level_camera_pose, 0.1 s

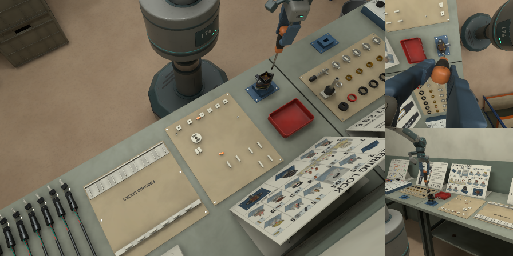R 237 703 652, -2 100 4, -11 -4 99, 31. Camera 964, -5 90 43, 100 5 0
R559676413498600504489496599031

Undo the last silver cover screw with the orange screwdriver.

R560676414500600504536496593000
